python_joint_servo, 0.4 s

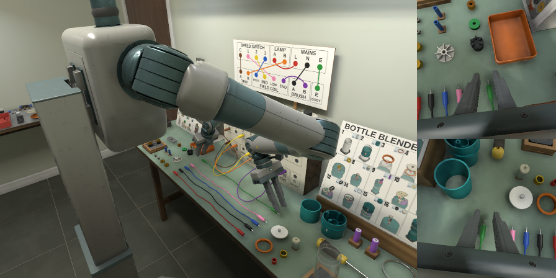R joints 60 23 -107 94 -127 95 -8, 492 -217 869, 1 -50 -86, -100 -2 0, 27. L joints 59 38 -106 98 47 -90 163, 496 341 869, 2 50 -87, 100 -3 0, 27. Torso joints 946. Camera -159 -741 1592, 49 74 -45, 81 -58 -7
right.servo_j([1.047, 0.407, -1.870, 1.637, -2.216, 1.665, -0.142])
right.gripper.move(0.027)
left.servo_j([1.030, 0.662, -1.842, 1.711, 0.825, -1.573, 2.839])
left.gripper.move(0.027)
torso.move(0.946)

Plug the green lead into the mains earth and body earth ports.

right.servo_j([1.035, 0.401, -1.861, 1.608, -2.212, 1.656, -0.127])
left.servo_j([1.017, 0.646, -1.833, 1.676, 0.837, -1.577, 2.854])
